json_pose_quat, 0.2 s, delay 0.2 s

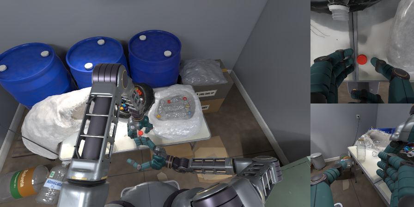R 451 71 103, 45 89 -12, 89 -45 0, 114, tips 0 -73 232, 37 69 234, 0 69 234, -37 69 234. L 629 19 28, 0 0 -100, 0 -100 0, 62, tips 0 46 232, 37 -44 234, 0 -44 234, -37 -44 234. Camera 47 -14 1223, 57 -9 -81, -15 -99 0
{"right": {"position": [0.451, 0.071, 0.103], "rotation": [0.347, -0.638, -0.392, -0.565], "gripper": 0.114, "thumb": [0.000, -0.073, 0.232], "index": [0.037, 0.069, 0.234], "middle": [0.000, 0.069, 0.234], "ring": [-0.037, 0.069, 0.234]}, "left": {"position": [0.629, 0.019, 0.028], "rotation": [0.001, -1.000, 0.000, 0.001], "gripper": 0.062, "thumb": [0.000, 0.046, 0.232], "index": [0.037, -0.044, 0.234], "middle": [0.000, -0.044, 0.234], "ring": [-0.037, -0.044, 0.234]}}

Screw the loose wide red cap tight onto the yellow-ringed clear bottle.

{"right": {"position": [0.452, 0.071, 0.103], "thumb": [0.000, -0.072, 0.232], "index": [0.037, 0.070, 0.234], "middle": [0.000, 0.070, 0.234], "ring": [-0.037, 0.070, 0.234]}, "left": {"position": [0.629, 0.020, 0.025], "rotation": [0.000, -1.000, 0.000, 0.001], "gripper": 0.039, "thumb": [0.000, 0.034, 0.232], "index": [0.037, -0.032, 0.234], "middle": [0.000, -0.031, 0.234], "ring": [-0.037, -0.031, 0.234]}}
